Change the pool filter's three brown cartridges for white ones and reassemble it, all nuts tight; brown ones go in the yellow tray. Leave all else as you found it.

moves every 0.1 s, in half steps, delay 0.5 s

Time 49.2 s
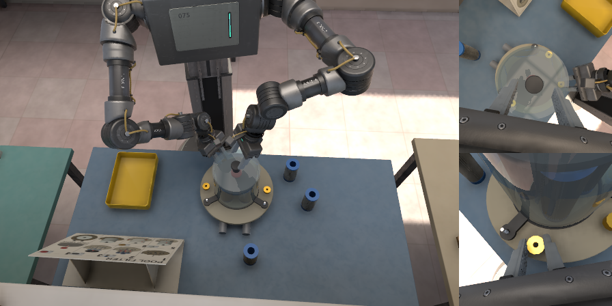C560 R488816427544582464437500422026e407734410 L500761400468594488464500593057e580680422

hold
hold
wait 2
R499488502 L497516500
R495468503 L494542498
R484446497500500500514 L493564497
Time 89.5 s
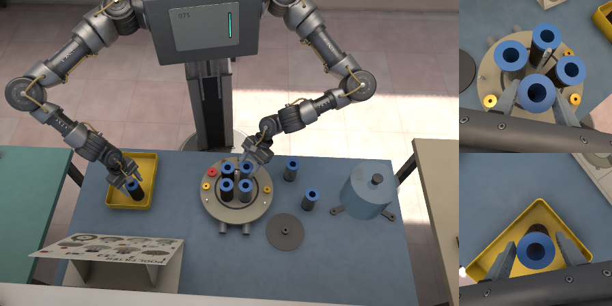C560 R400809398517598489445500416066e344701424 L507796407457582462433500574051e598724446

R512450502502458501500
R520462504502458501500
R533474506503458500500
R545484508501458498500e532486467
R552494509500458500500e541488459
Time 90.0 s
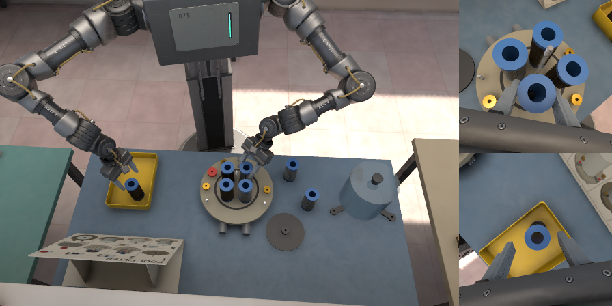C560 R400792398519598490456499410071e340690427 L507796407457582462433500574051e598724446

R556498510500458500500
R558500511500458500500
R558500511500458500500 L500498500
R558500511500458500500
R559498509500458500500
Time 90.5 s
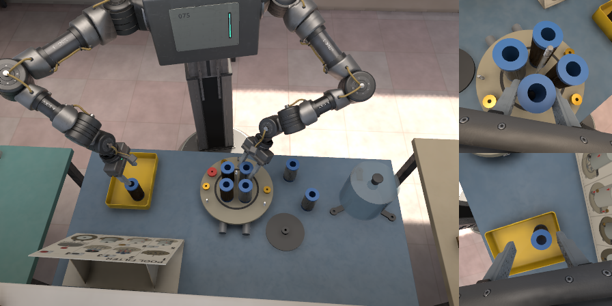C560 R407783399521598499493500400068e345684421 L507796407457582462433500574051e598724446

R558498511500458500500
R558498511500458500500
R556500510500460500500
R556500507500460500500
R546500506500466500500
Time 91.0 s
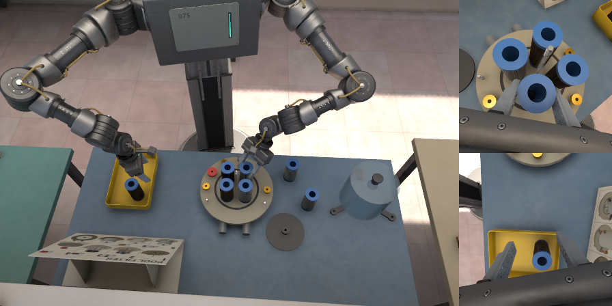C560 R419783402520598505525500403068e355684413 L507796407457582462433500574051e598724446

R536500506501474498500
R519500502500486500500
R506500502500494500500
hold
hold
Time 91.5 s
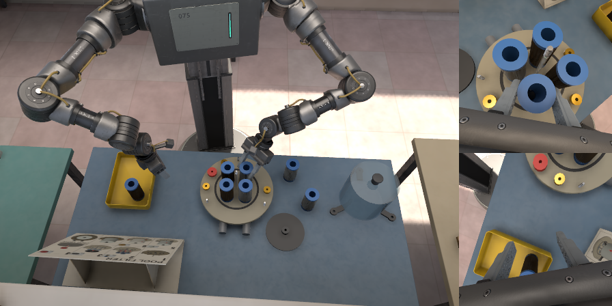C560 R433783404517598511557500418068e369684404 L507796407457582462433500574051e598724446

R500500500
L500504500
L500510500
L500514500
L500510500
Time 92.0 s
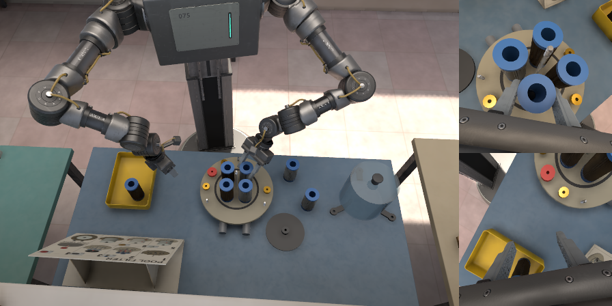C560 R438783405515598514567500426068e375684402 L507796407457582462433500574051e598724446

R513500497e513496493 L500506500500500500514
R533500491e534496484 L500502500500500500513
R562500483e562498478
R587500478
R603500475
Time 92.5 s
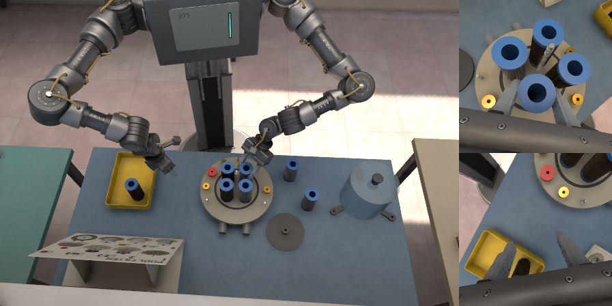C560 R438783405515598514567500426068e375684402 L507798407457582462433500574051e598726447

R608498474
R608498474 L502482501
R607500476 L502454504
R605500475 L509426505503500497510e510438472
R604500473 L521410509508500491500
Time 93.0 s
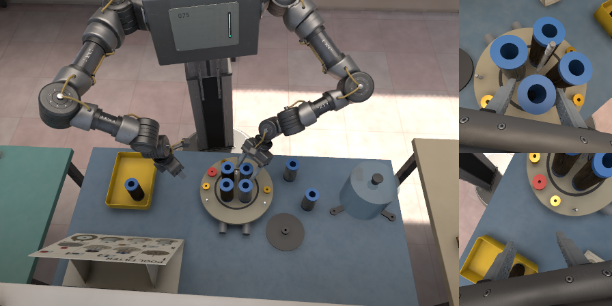C560 R448783402515598514567500426068e385683399 L507799407457582462433500574064e598726447

R594498476 L551430513513500484500
R573498482 L587480519518500481500
R550498489 L616522525519500479500
L627538528520500478500
L627538528519500479500
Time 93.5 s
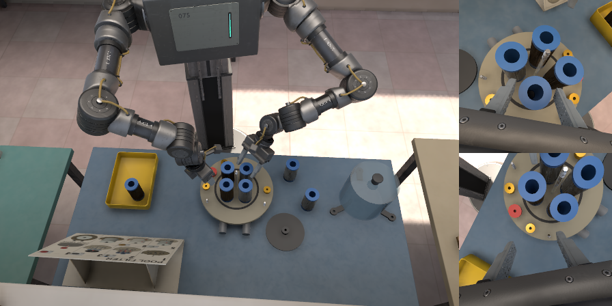C560 R477783395515598514567500426068e416686396 L509789407458583462433500574069e600716443

L624536525519500479500e538478539
L612534524518500481500e532480534
L592528520514500483500e522484523
L564518513509500489500
R502500501 L532510508505500494500
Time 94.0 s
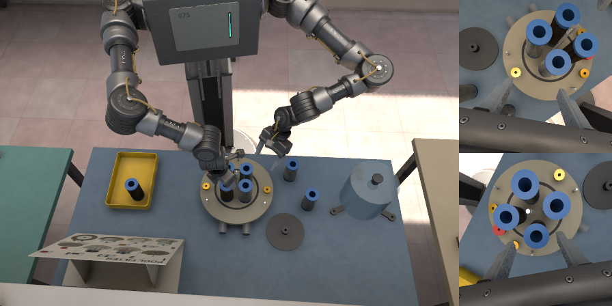C560 R491783392515598514567500426068e427687397 L532788413472593475433500574074e609706449

hold
L497500500
hold
hold
hold
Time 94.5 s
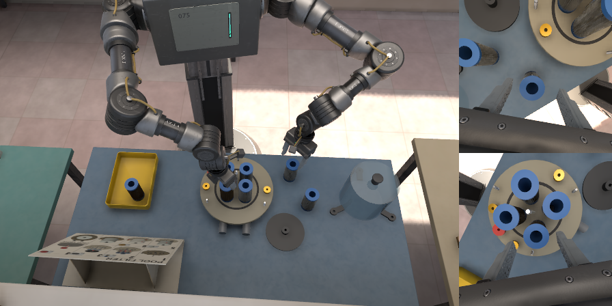C560 R490783392515598514567500426068e426687397 L554794417483597485433500574074e615703455

R502520501 L500520503
R502540501 L499540504
R500558503 L497558503
R502560501 L497560500
R502558501 L497558500
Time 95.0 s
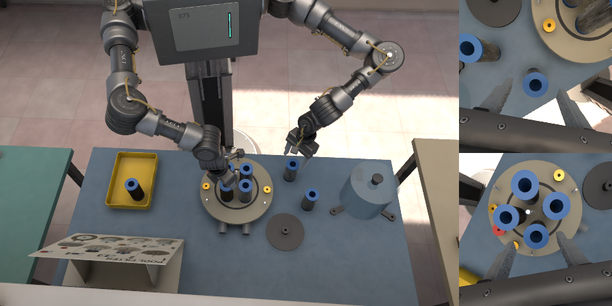C560 R490783392515598514567500426068e426687397 L555794417485598486433500574074e615703455

R500548503 L498546499
R499528502 L498528499
R500510500
hold
R499500502500500500493 L499500502500500500487
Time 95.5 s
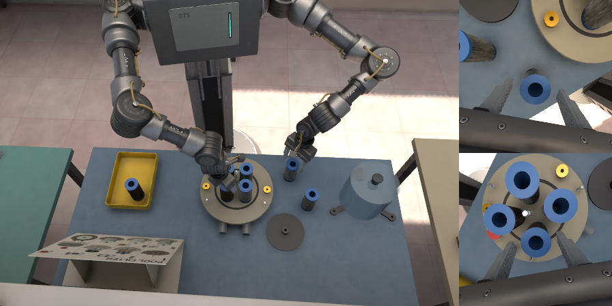C560 R491792392515598514567500426068e429693398 L554804418484598486433500574074e613709455

hold
R500500500 L500500500
hold
R500500500500500500460 L500498500500500500460
R500500500500500500460 L500500500500500500460
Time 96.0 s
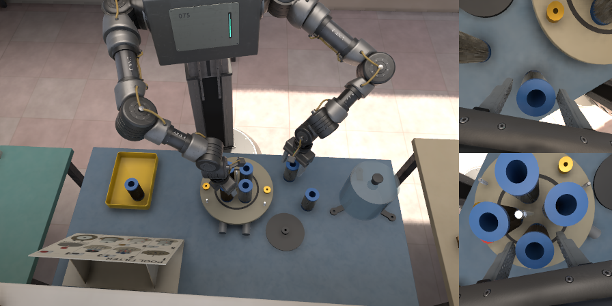C560 R491799392515598514567500426068e430698399 L554810418485598486433500574074e612713455

R500500500500500500460 L500500500500500500460
R500500500500500500490 L500500500500500500490
R500496500500500500490 L498496499500500500490
R500476500500500500490 L498478493500500500490
R496454502500502500500 L497456482
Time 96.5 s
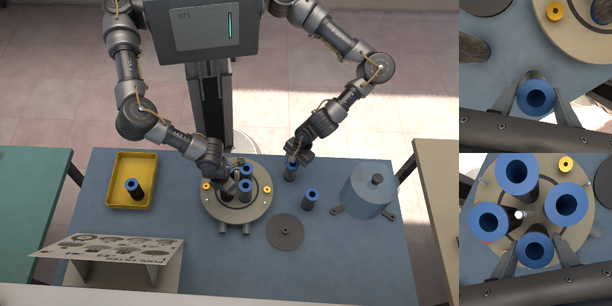C560 R491799392515598514567500426050e430698399 L554810418484598486433500574051e612713455

R474444510500510500500 L495436462
R445450520500518500500 L491424444
R418458529501526498500 L487422430
R400466535501532498500 L486428425
R392468539501536498500 L487450430e471462456
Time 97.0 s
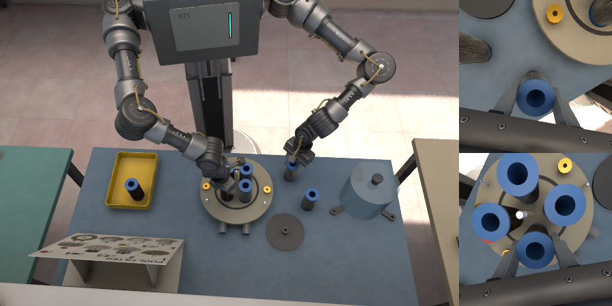C560 R491795392515598514567500425050e429695398 L554807416484598486433500574051e612711454

R390470540502538501500 L491472441
R394470543502538501500e385480515 L496492466
R395470544502538501500e387476522
R392470544502538501500
R392470541502536501500
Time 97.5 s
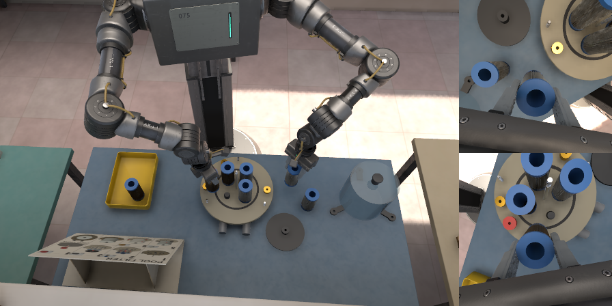C560 R475786398518598510551499414050e411690396 L552791402484598486433500574051e609703447

R390470540500536500500
R389472539500538500500
R389484536502538501500
R391498530502540501500e393498573
R390518519500540500500e394508584
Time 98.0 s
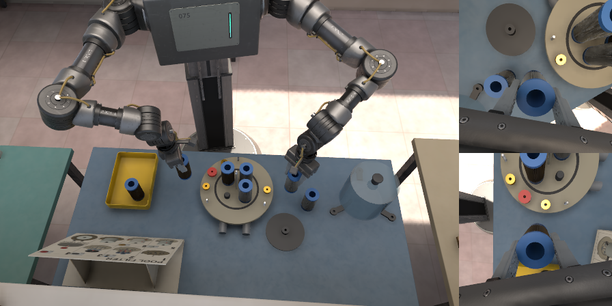C560 R446778409521598504518500402050e376685402 L551789396484598486433500574051e605700442

R392536510500540500500
R395554500502540501500
R399560491500538500500
R402568488500536500500
R406570489499536502500
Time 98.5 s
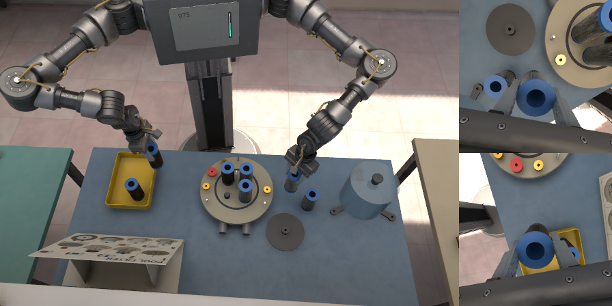C560 R419775416521598496485500401050e348683418 L551789396484598486433500574051e605699442

R421558490499532502500
R439544492499524502500
R465524495
R488508498500504500500
hold
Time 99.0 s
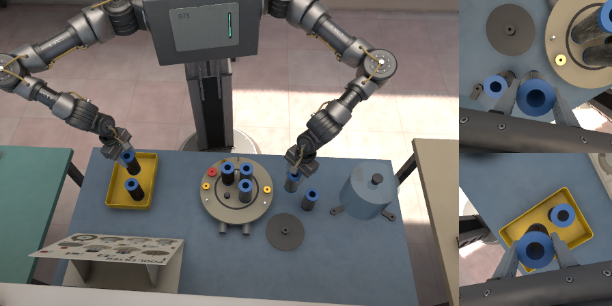C560 R397788415519598492458501409050e333690435 L551789396484598486433500574051e605700442

hold
hold
hold
R500516500e503502493 L485500477
R500532500e510512488 L469500452
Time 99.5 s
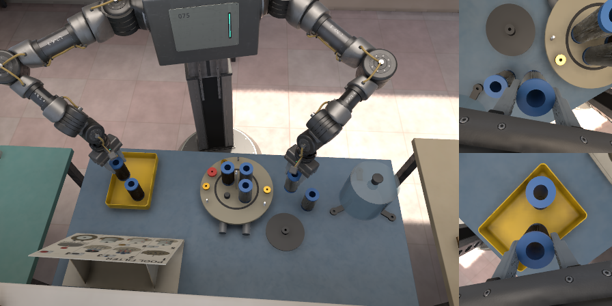C560 R386796414517598489446500416050e328693444 L551789396485598486433500574051e605700442

R500548500e513520484 L451500424
R498552499e511522486 L438498411
R498546499 L424498410
R500534500 L415498418
R502520501 L405498436
R500510503 L397496453
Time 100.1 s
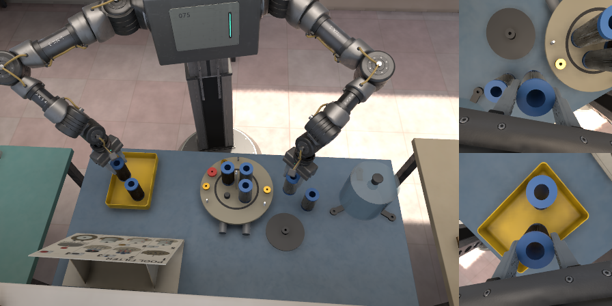C560 R387799414517598489446500416050e329694442 L549789392484598486433500574051e602700439

L389496469
L383498483
R500500500 L381500494
L384500504
L398500531
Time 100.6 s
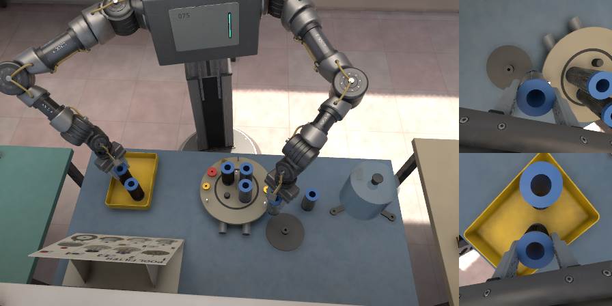C560 R387809413517598489446500416050e331699439 L530789372484598487433499574051e579700424

L417500561
L447500591
L471500603
L491506588
L497514562
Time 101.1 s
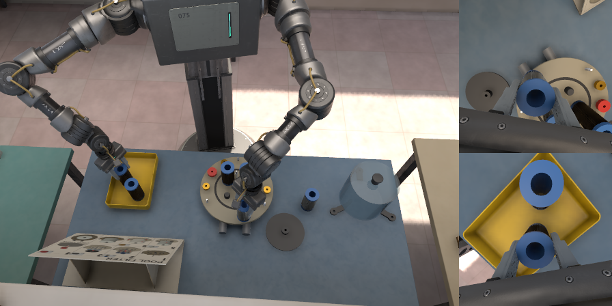C560 R387809414517598489446500416050e331699439 L500789368485598487433500574051e552702416

L499512530
hold
hold
L502500501
hold
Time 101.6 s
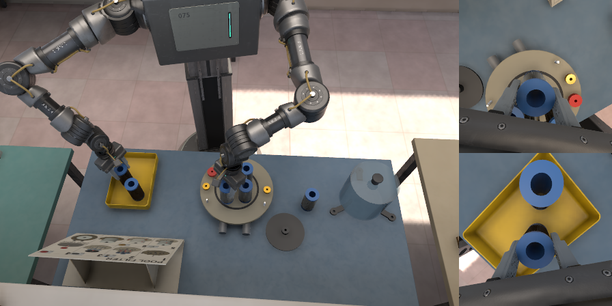C560 R387809414517598489446500416050e331699439 L490790387485598486433500574051e555706417

R500500500500502500516 L500502500
L498508499
L498516499
L500518500
L500520500
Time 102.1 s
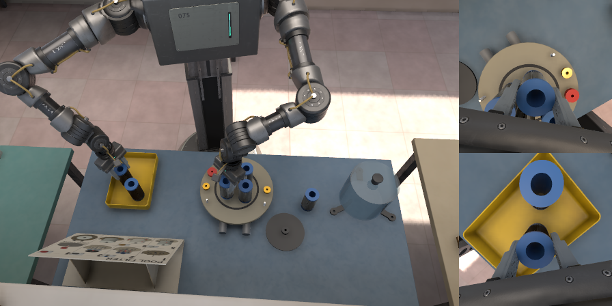C560 R387809414517598489446500416050e331699439 L489791391485598486433500574051e556707418

L503520500
R499486502 L503518500
R499458502 L501508498497500500500
R499424502498500499505
R502396501495502496500
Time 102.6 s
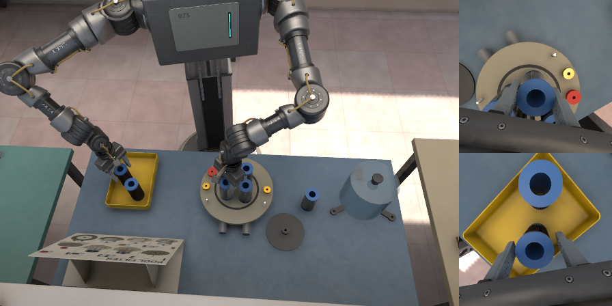C560 R387809414517598489445500417066e331699439 L489795391485598486433500574051e555709418

R518394497492508491500
R551412487489512486500
R586442479487512484497 L501500498
R611472474489512486500e537504432
R624490471489512486500e559516411
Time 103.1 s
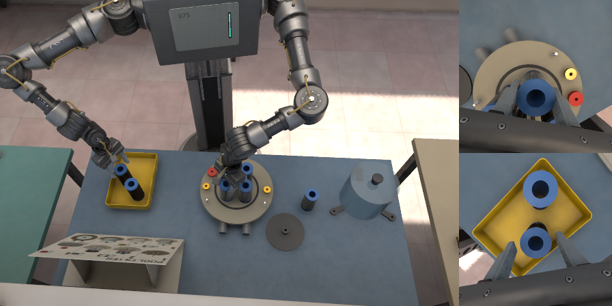C560 R386797414518597487445500417068e327693444 L489797391484598487433499574051e555711419

R626498471489512486500e568522406
R625498472487512484500e573528413
R622498473487512484500e582532417
R625496472487512484500
R624496471487512484500
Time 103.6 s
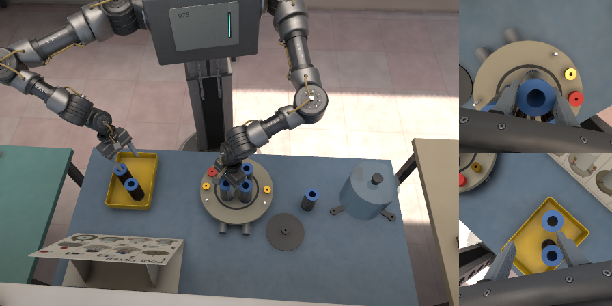C560 R403784410527593477437499422068e328691442 L489797391484598486433500574051e555711419

R614496474489512486500
R593498480490510490500
R563498486493506492500
R528500494
hold
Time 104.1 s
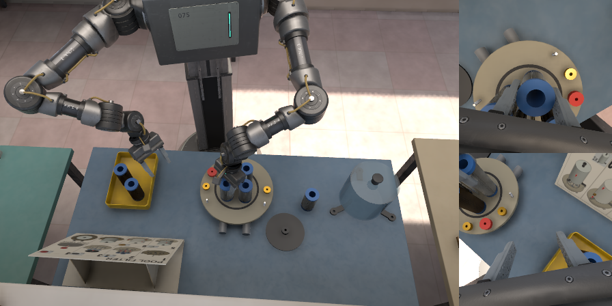C560 R437783402536586463429499430068e352699417 L489797391484598486433500574051e555711419

hold
hold
hold
L501506498
L500512500
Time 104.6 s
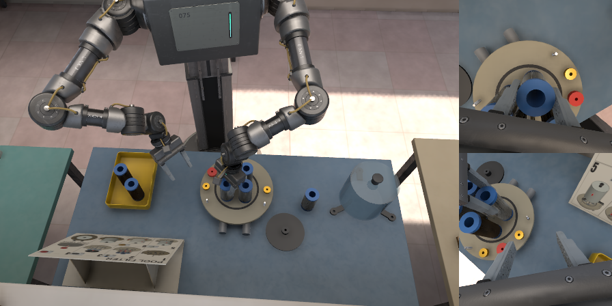C560 R450783400538582457425500434068e364704410 L490797391484598486433499574051e555711419

L500514500
L500510500498500499514
L501504498500500500500
hold
hold
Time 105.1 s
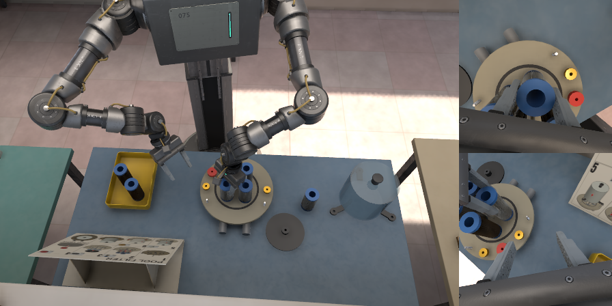C560 R450783400539582457425500433068e363704410 L489798391484598486433499574051e555711419

R504500501 L499496502
R522500505 L499472502
R546500509e567492464 L500442503500502500509
R576500515 L503408503500506500500
R596500521 L509396502500512500500e514414483
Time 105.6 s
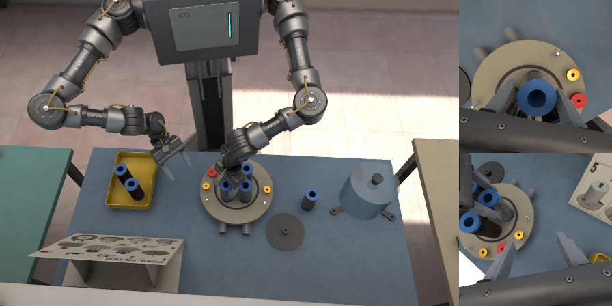C560 R450783399539582457425500433068e363704410 L490799391484598486433500574065e555712419

R608498526 L535402498500520500500e534406489
R608498526 L568428496501528498500e562424503
R606498524 L599458492501530498500
R605498523 L616482491502530501500
R587498519 L624498490502528501500
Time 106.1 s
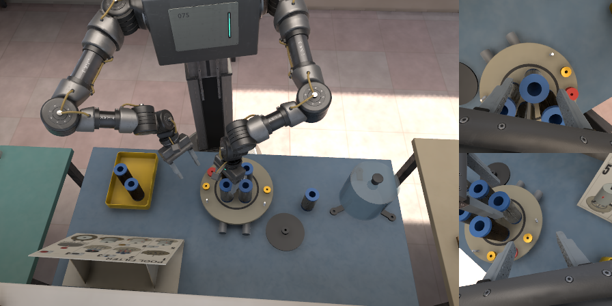C560 R460783402539582457425501433068e374703405 L489787391484598486435500576074e557706418

R566500514 L624500490500528500500
R532500508 L621502490500528500500
R509500505 L619504493500528500500
Re509492502 L616512493500528500500
L616522493500528500500
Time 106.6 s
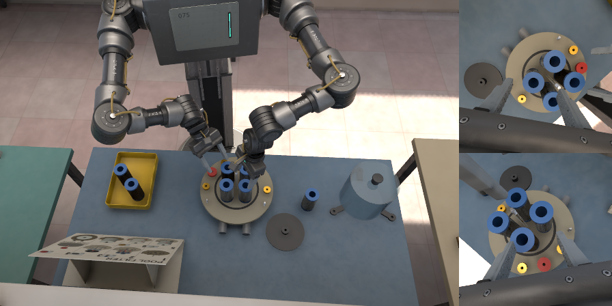C560 R488783408539582457425500433068e417701397 L512774389481598491456500590074e577691422

L614538492501528498500
L610550491501528498500
L602564492500528500500
L593568493500528500500
L576562495498524499500
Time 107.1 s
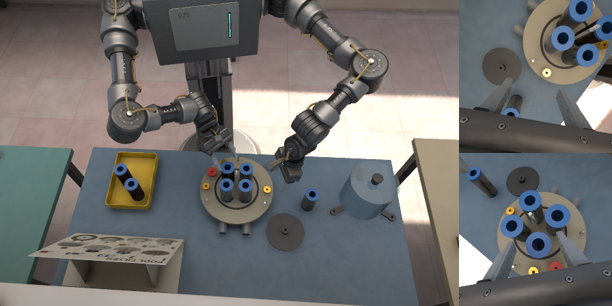C560 R492783409539582457425500433068e423700398 L541776387479598495479500598074e596689432

R500500500 L558548495498518499500
L534528499
hold
L500500500
hold
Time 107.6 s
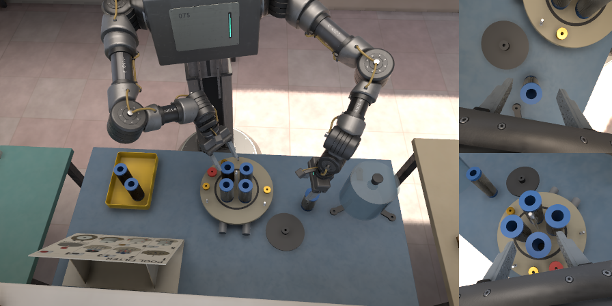C560 R492783409539582457425500433068e423700398 L565791386479598501501500600074e600694436

hold
hold
R501520498 L500518503
R503538497 L498540506
R502556494 L498558506
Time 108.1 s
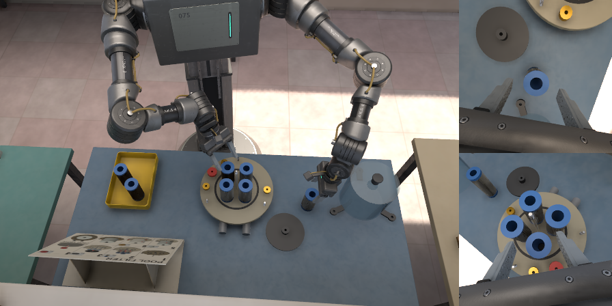C560 R492783409539582457425500433068e423700398 L570794385479598501505500600074e600696436

R503558493 L496562502
R502556494 L499558502
R503546497500500500493 L499548502500500500487
R503526500 L500528500
hold
hold
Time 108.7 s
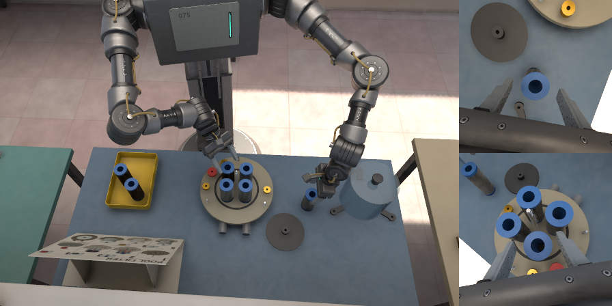C560 R492789408538582457425500433068e421706399 L570801386479598501505500600074e598700436

R499500502 L499500502
R499500502500500500460 L499500502500500500460
R500500500500500500460 L500500500500500500460
R500500500500500500460 L500498500500500500490
R500500500500500500490 L500498500500500500490
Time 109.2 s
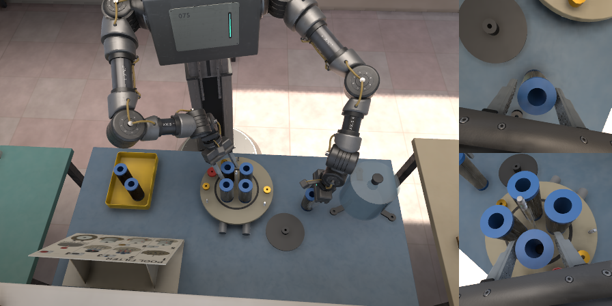C560 R493798407538582457425500434061e418713401 L569810386479598501505500600061e595706435

R500486500500500500490 L496486505500504500490
R498464499500500500490 L490466515500508500500
R486450501500496500500 L482442535500518500500
R460452509499490502500 L471426559500528500500
R429464517499482502500e416466489 L459422580500536500500e547438525
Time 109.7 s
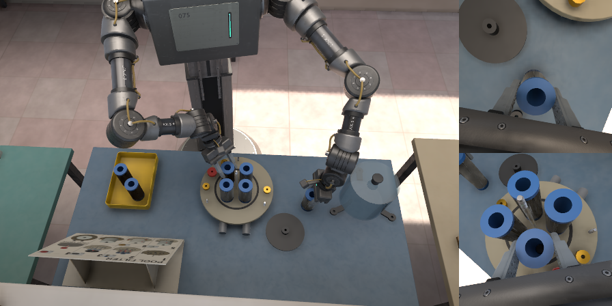C560 R493798407538582457425500434050e418713401 L569810386479598501505500600051e595706435

R403476525500476500500e368480498 L450430591500538500500
R388484528501472498500e328494518 L445446597502540501500
R383486527501472498500e308510540 L440464603503542500500
R385484528500472497500e302512564 L439482607503542500500
R386488529498472499500 L440494609502540501500
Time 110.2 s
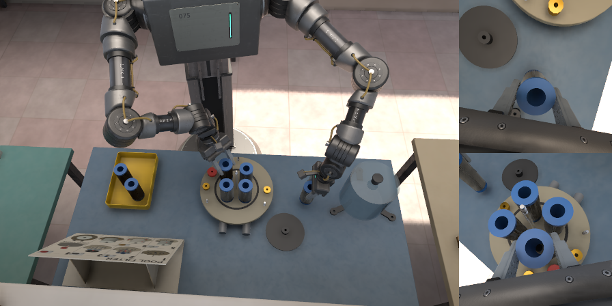C560 R490791408539582458427500431050e416708399 L566801392480598503516500599051e601699438

R386492529500470500500 L442498610502540501500
R388502528500470500500 L440500609502538501500
R388510528500470500500 L445500597500534500500
R388520528500472500500 L454500579500528500500
R388524528500472500500e405470601 L470498553500520500500
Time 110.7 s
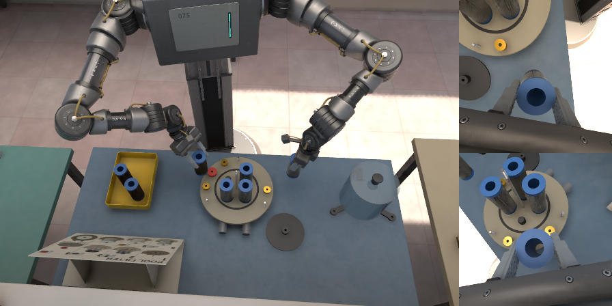C560 R462786415548582469446500416050e368707408 L552789418483598510551500586051e607691442

R389528526500472500500
R392526526500470500500 L498500509
R391528527500470500500
R400524525500474500500
R418522521500480500500
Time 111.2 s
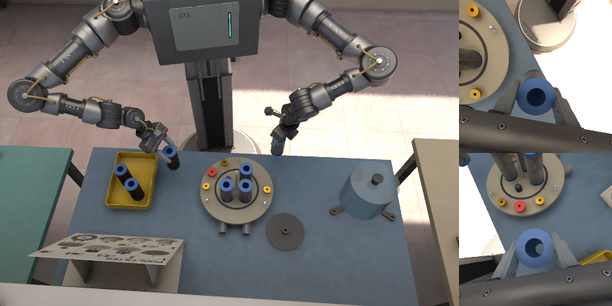C560 R437787421554582480465500406050e341704429 L540789439486598514571501570051e603694439

R446514516500486500500
R475508508
L501500498
R501500498
hold
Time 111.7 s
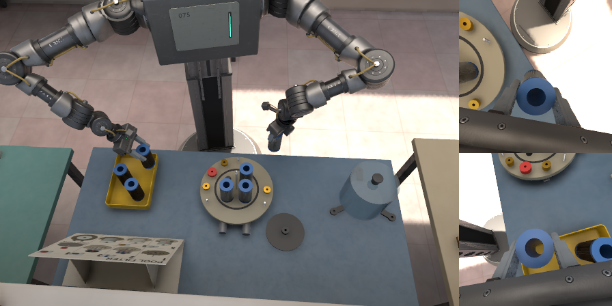C560 R408794427557582494490500400050e324696452 L538789443486598515575501567051e602695438

R500502500 L494498501
R500514500 L475490503
R500530500 L451482504e456490462
R498544499 L423476497e428486442
R497550500e516522474 L403474486
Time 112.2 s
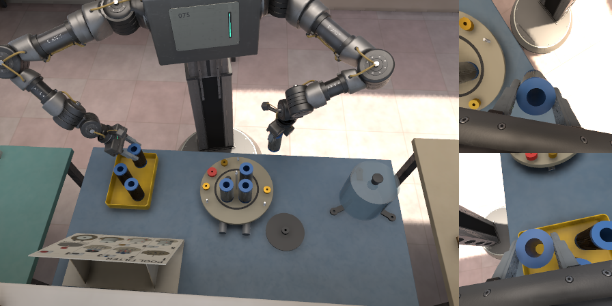C560 R403796429558582497495500400050e323696454 L538789442486598515574500567051e602695438

R497546500e515522479 L393476473
R498536499e512516482 L394482463502500501500
R499522502 L401490451
R502510501 L406496442
L414504431
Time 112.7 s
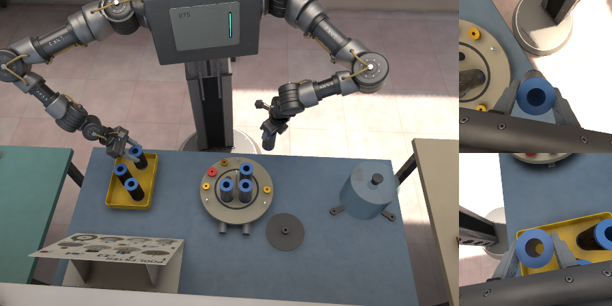C560 R404801429558582497495500400050e324699452 L530787443486598515574501567051e595694432

L422512422
L441524411
L460530409
L479534427
L489532450
